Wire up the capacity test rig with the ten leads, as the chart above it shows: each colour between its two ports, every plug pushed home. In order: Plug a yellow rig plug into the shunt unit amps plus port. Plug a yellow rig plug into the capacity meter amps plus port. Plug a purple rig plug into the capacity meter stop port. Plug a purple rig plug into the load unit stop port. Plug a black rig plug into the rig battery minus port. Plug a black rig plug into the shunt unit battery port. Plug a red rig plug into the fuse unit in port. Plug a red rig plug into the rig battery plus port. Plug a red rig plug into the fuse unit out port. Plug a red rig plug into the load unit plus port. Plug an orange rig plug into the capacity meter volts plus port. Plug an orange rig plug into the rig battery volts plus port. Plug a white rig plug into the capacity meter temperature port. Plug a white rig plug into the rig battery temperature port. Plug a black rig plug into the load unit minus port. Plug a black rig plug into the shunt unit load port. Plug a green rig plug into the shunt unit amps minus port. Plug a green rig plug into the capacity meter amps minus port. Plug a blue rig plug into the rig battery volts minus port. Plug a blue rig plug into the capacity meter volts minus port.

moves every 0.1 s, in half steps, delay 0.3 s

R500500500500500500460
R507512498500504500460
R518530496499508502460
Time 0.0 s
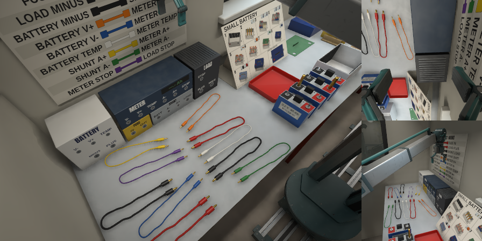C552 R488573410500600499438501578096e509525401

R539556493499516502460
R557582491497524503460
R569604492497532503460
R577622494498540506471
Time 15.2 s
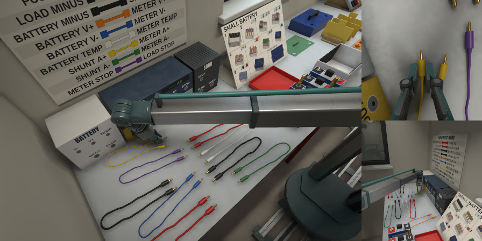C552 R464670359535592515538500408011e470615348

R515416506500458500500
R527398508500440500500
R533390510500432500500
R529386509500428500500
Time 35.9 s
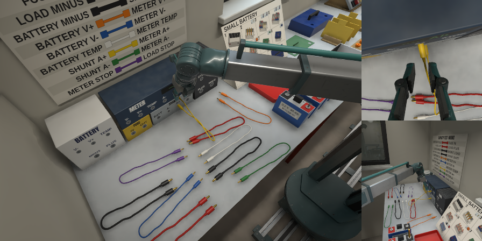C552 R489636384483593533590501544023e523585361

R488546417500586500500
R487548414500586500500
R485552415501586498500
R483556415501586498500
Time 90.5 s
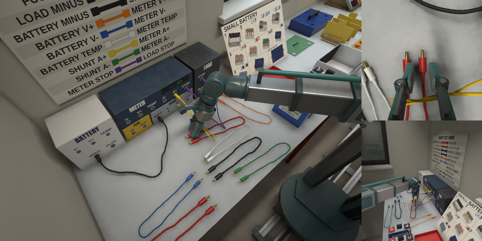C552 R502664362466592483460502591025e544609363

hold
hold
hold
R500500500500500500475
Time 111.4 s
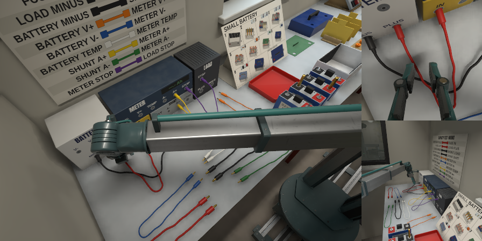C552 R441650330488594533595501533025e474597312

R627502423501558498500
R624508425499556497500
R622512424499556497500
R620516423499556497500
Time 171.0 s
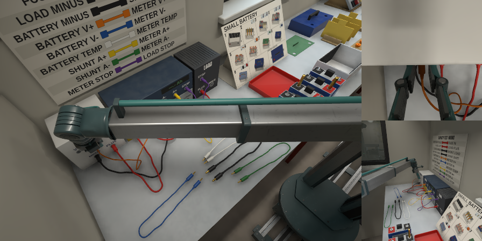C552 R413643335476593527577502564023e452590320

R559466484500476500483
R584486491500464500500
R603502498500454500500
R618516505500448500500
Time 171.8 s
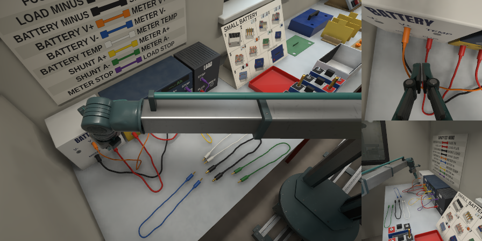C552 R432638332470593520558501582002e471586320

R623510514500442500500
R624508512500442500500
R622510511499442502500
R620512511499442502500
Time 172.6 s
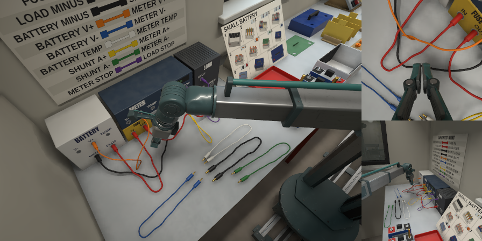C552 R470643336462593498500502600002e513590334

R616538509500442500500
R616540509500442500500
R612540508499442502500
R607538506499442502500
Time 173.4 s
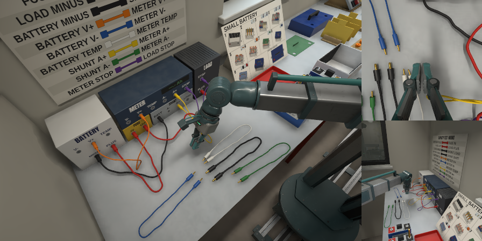C552 R505653339469592477443502582002e545599346

R525514501498484499500
R510506502
hold
hold
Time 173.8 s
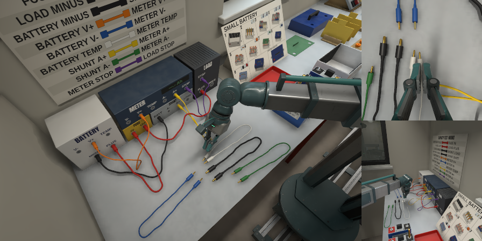C552 R516658339474592470426501567002e553603350

hold
R513514511502500501513
R525530524
R535542532502498501500
R535546532503498499500
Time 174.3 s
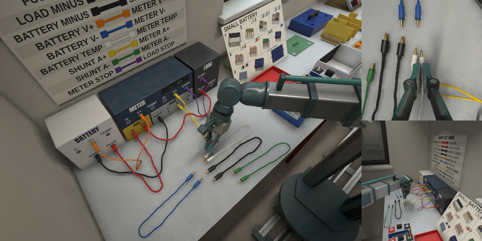C552 R516658340475592469425502566002e553604350

R525542524
R514540514
R507532505
R503524503500500500527
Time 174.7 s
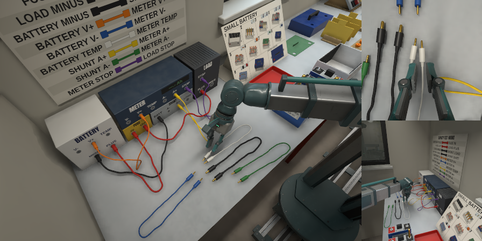C552 R520663343475592470424501565015e557608353

hold
R502508501
hold
hold
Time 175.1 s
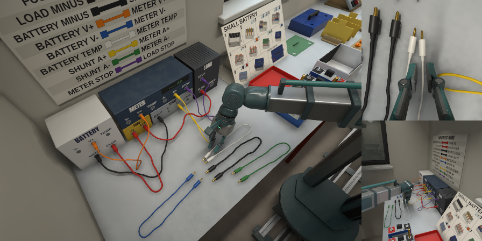C552 R522668345476592470424501565015e559613354

hold
hold
R496500499
R493498495
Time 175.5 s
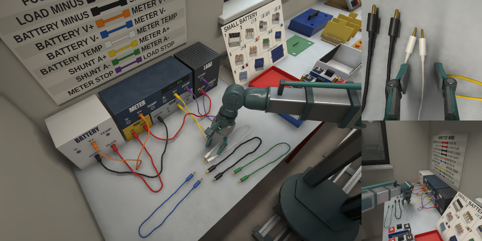C552 R523669345476592470424501565042e559613354

R487498489
R481498482
R473500475
R469500474500500500492
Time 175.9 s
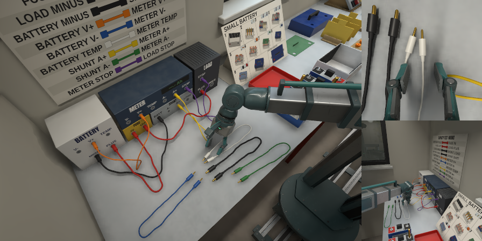C552 R522669345476592470424501565042e559613354

R474502478
R483502483
hold
hold
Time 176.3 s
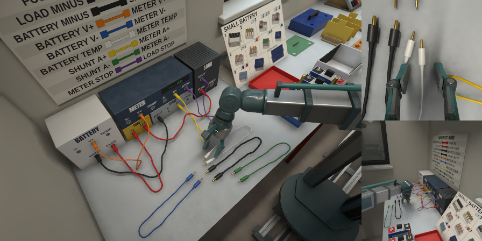C552 R519669342476592470424501565042e555613352

hold
hold
hold
hold
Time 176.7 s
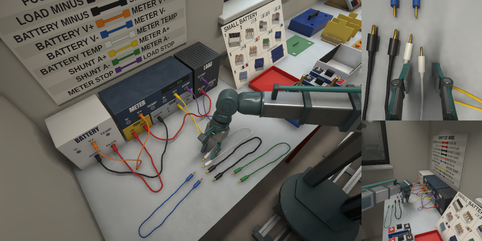C552 R517669340476592470424501565034e553613350

R498500499
R495500496502500501466
hold
hold
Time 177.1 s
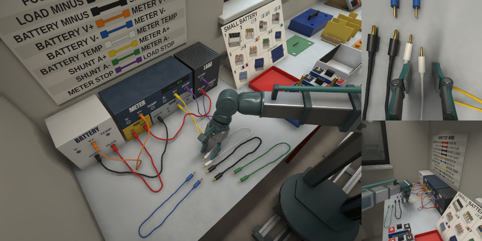C552 R517669340476592470424501565034e553614350

hold
hold
hold
hold
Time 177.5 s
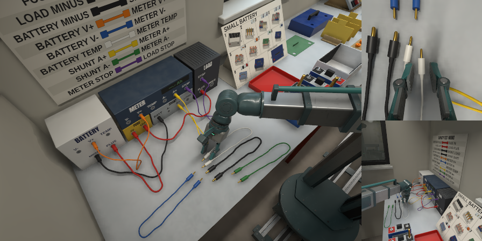C552 R516669339475592471424500565021e553613349

hold
hold
R500486500
R501470498500502500500
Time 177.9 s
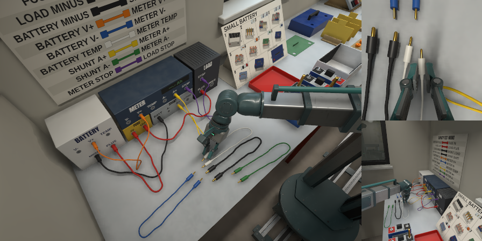C552 R516669339475592471424500565011e553613349

R503448499500512500500
R503428497500522500500
R503408497500536500500
R501392498500546500500
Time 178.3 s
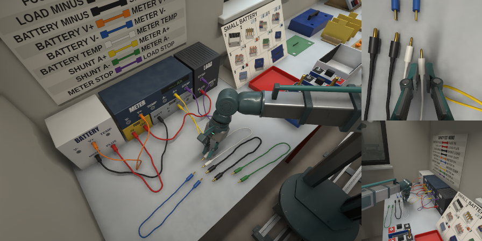C552 R516667339475592471424500566011e553612349

R498382499500552500500
R496376500500554500500
R492374504500556500500
R488374508500556500500
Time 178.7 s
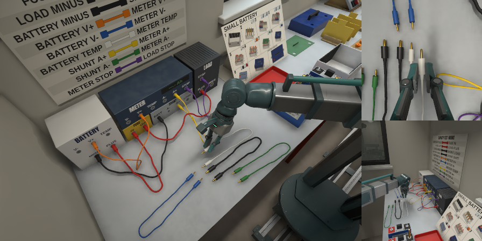C552 R516653339471593476438500578011e556602347

R482378515499556502500
R471384519499556502500
R456394526500556500500
R440408535500556500500
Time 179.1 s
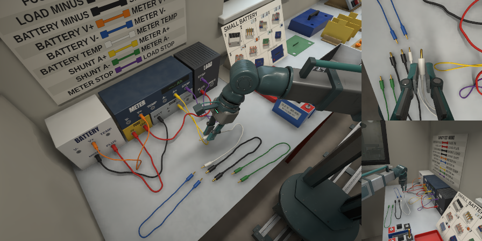C552 R515634339465593486463500593011e558586343

R424426542500556500500
R416444548500554500500
R410460554500554500500
R404476556500554500500
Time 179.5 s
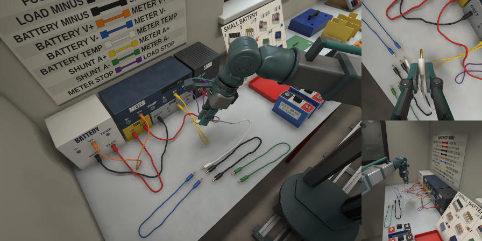C552 R508618343462593496491501600011e554572341

R401494559500554500500
R400510561502554501500
R406526559502554501500
R411538556502552501500
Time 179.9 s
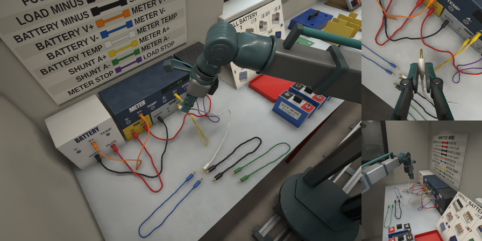C552 R494612351463593507520501598011e541565343

R422554550500550500500
R431568542500550500500
R442578536500548500500
R452586531500546500500
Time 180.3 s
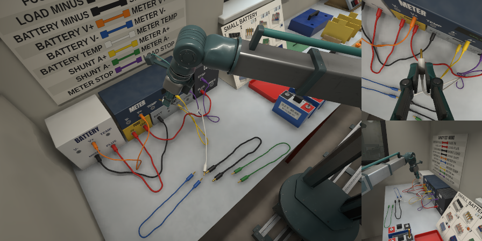C552 R480616360467593517546500589011e524567346

R466596528502544501500
R478602526500540500500
R487592519500528500500
R491576512500516500500
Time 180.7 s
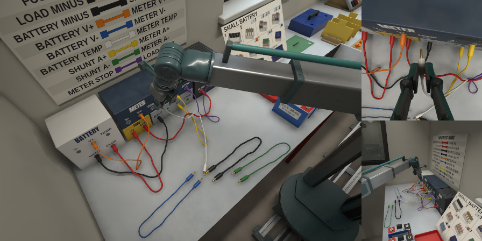C552 R471628366472593525567500574011e512576348

R496550505
hold
hold
hold
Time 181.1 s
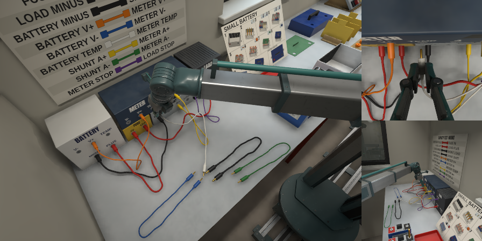C552 R468641369476593529577500563011e506588349

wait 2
R499498504
R495498507
R494496511
R491496512
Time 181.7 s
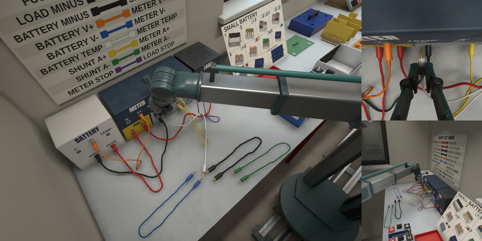C552 R468644369476593529578500563011e506591349

R491496514
R491496514
R491498514
R491500514
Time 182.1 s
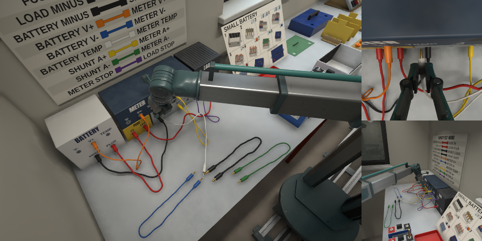C552 R467643370476593529578500563011e505591350

R491500514
R490500515
R492500516
R492500516
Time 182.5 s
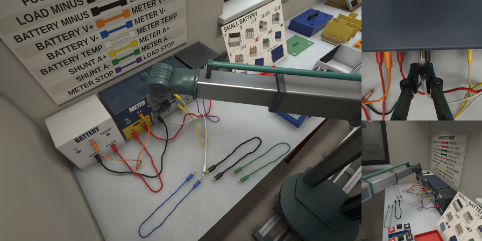C552 R466643372477593529578500563011e504591352

R491500518
R490500522
R489500524
R489500524
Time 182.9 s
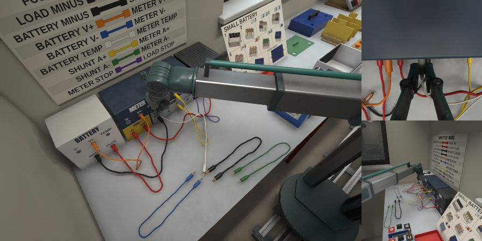C552 R465643373477593528578500563011e503591354

R489500524
R499502502500500500500
hold
hold
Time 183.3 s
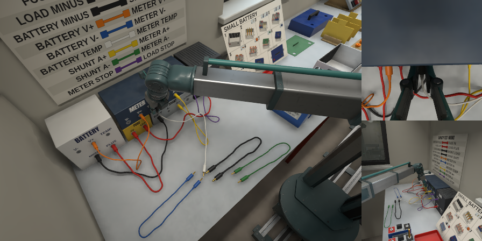C552 R464643374477593527577501563011e502591355

hold
hold
hold
R500500500500500500500
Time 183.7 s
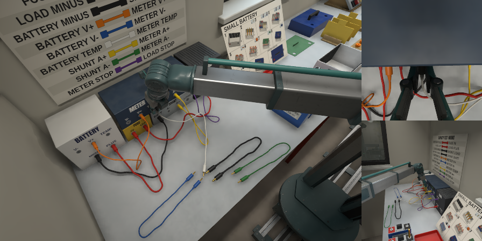C552 R464643374477593527577501563011e502590355

hold
hold
hold
hold
R500500500500500500515
R500500500500500500511
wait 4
